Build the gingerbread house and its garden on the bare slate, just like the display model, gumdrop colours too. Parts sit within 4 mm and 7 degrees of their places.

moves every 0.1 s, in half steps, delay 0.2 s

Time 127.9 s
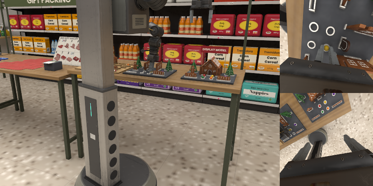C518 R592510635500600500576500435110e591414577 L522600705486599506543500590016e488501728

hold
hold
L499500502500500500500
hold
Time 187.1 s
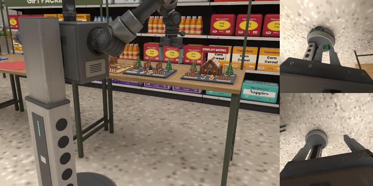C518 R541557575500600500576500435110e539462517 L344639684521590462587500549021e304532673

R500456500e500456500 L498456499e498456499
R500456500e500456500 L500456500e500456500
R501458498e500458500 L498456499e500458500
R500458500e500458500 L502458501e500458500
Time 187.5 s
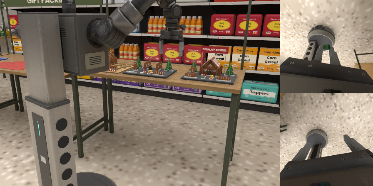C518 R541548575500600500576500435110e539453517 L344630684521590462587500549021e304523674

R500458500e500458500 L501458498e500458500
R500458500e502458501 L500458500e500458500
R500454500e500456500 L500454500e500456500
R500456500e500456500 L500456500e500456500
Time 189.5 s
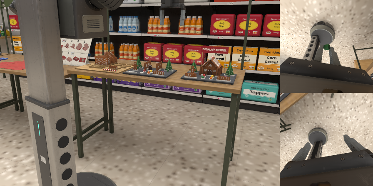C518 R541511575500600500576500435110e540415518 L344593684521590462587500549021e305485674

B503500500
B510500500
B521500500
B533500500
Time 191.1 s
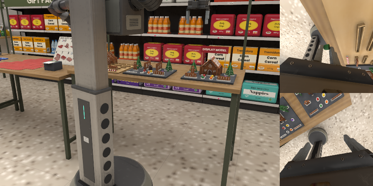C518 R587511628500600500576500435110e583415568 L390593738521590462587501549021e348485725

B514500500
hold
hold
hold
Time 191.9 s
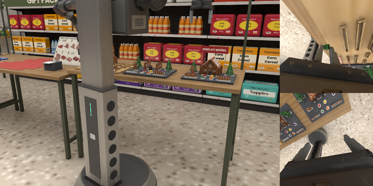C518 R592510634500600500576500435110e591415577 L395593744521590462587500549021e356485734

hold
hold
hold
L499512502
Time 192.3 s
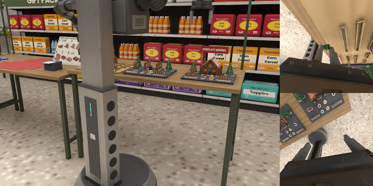C518 R592510635500600500576500435110e591415577 L395593744521590462587500549021e356485734

L499522504
L497532503
L497534503
L497528501
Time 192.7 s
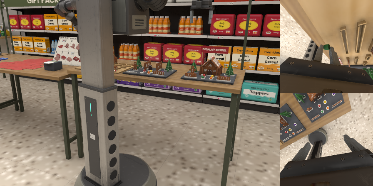C518 R592511635500600500576500435110e591415577 L395596745521590462587500549021e357486735

L498518499
L500512500
L500510500
L500508500
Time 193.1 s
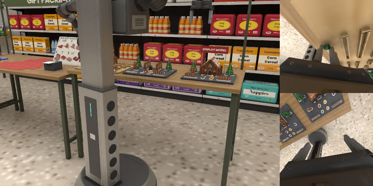C518 R592510635500600500576500435110e591415577 L394601745521590462587500549021e360489737

L500506500
hold
hold
L499502502
hold
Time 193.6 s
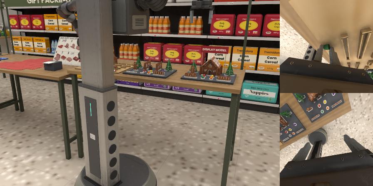C518 R592511634500600500576500435110e591415577 L394602745521590462587500549021e360489737

hold
hold
L500500500500500500500
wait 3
L500500500500500500514
hold
hold
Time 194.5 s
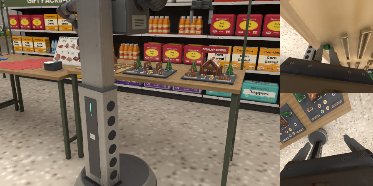C518 R592511635500600500576500435110e591415577 L394602745521590462587500549021e360489737

hold
hold
hold
L496490505502500501500
L492480510502500501503
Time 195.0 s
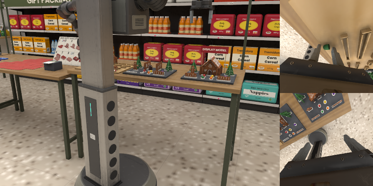C518 R592510635500600500576500435110e591415577 L394602745521590461587500549035e360489738

L493476508504500500500
L498478506508504496500
L497486501517510495495
L499494497526516493500
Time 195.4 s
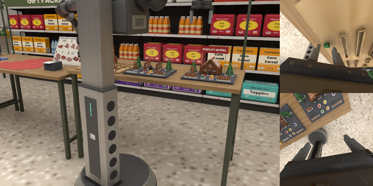C518 R592511635500600500576500435110e591415577 L393598746521591464587499549038e359487736

L498498495531518492500
L497498497533520491500
L497500497533520491500
L497500497533518493500
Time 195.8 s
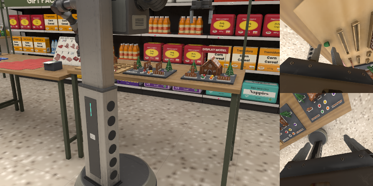C518 R592511635500600500576500435110e591415577 L393597746523595478592487537033e353483731

L499500497533518493500
L499500497533520493500
L499500497534520494500
L497500497534520494500
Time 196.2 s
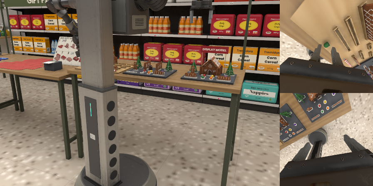C518 R592511635500600500576500435110e591415577 L392597746526597497595475519033e347479725

L498498495534518495500
L498498495533518497500
L498498495535518498500
L498500495535518498500
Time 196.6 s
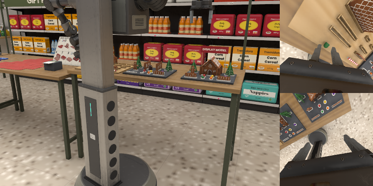C518 R592510635500600500576500435110e591415577 L392597745530594517595469499033e344476721

L499500497536518501500
L499498497535518502500
L500498496535518502500e518530526
L500496496535516502500
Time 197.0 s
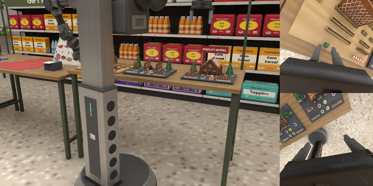C518 R592510635500600500576500435110e591415577 L392597744534587535594473478033e344477721

L498496495535516502500
L499496497537516503500e522560517
L497498497537516505500
L498500495537514505500e512576496
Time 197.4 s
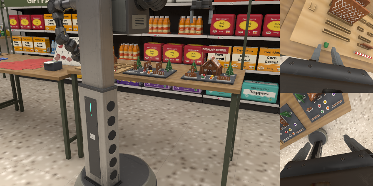C518 R592511635500600500576500435110e591414577 L391596743537577551590482461033e348484726

L499500497535514502500
L500504496529512502500e504564482
L503508499519508501500
L500512500510502502500
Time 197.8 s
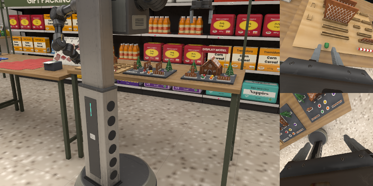C518 R592510635500600500576500435110e591415577 L390596742541565564586496449033e351498726

hold
L502504501
hold
hold
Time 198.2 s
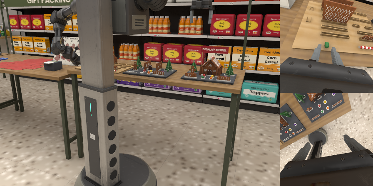C518 R592510635500600500576500435110e591415577 L391597742542560568585500447033e351505724

hold
L504502501500496500500
L509506505501490498500e498510493
L512512513501490498500e497512490
L509516516500494500500e498510493
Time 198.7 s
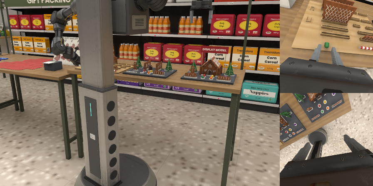C518 R592510635500600500576500435110e591415577 L391598742541560569586500449033e352505724

L509512516e500506496
L507508511500498500500e499502497
L504506508
L502506505
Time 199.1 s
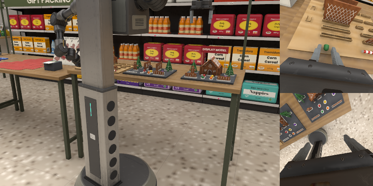C518 R592510635500600500576500435110e591415577 L393601746538560570588500452033e351507722

hold
hold
hold
L500500500500500500475
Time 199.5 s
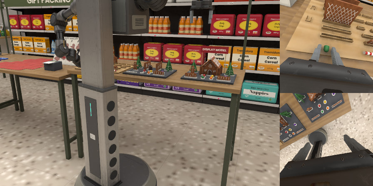C518 R592511635500600500576500435110e591415577 L394602747538560571588500453033e351508722

hold
hold
hold
hold
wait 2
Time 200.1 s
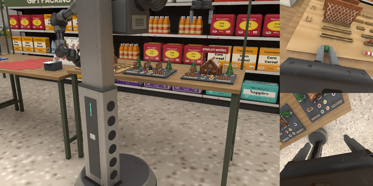C518 R592511635500600500576500435110e591415577 L394602747538560571588500453016e351508722

hold
L500488500
L501478498496500499500
L503480499487496495500
L502488501478490490500
L504494501471488487500
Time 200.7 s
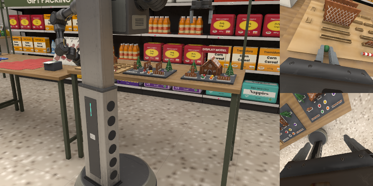C518 R592510635500600500576500435110e591415577 L394599746538561569588498453016e351506723

L503498499465488485500
L503500499465486485500
L503500499465486485500
L504500500464486487500
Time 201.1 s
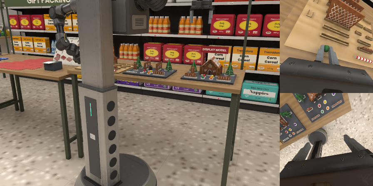C518 R592511635500600500576500435110e591415577 L395598746539571559591480464016e350495725

L502500501462486486500
L502500501464484489500
L504498501464484489500
L504498500464484489500
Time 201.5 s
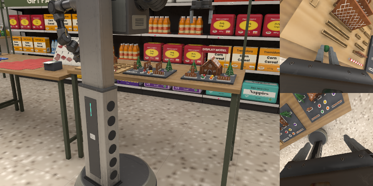C518 R592511635500600500576500435110e591415577 L395598747541580544591464480016e349485727

L503500499463484491500
L504500501464482493500
L504498500464482493500
L504498500464482493500
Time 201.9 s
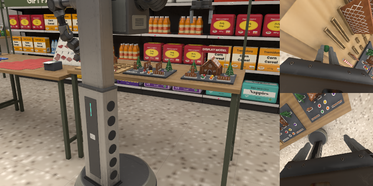C518 R592511635500600500576500435110e591415577 L396598747543586527589455502016e348478727

L504498500463482495500
L504498500463482495500
L504498500465482498500
L504498501465482498500
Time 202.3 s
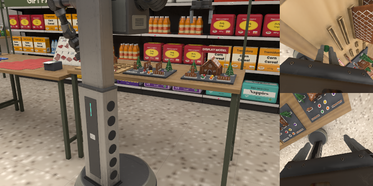C518 R592511635500600500576500435110e591415577 L397598747544589510586455525016e349476727

L504498501464484499500
L503498499464484499500
L504496500463482501500
L504496500463482503500
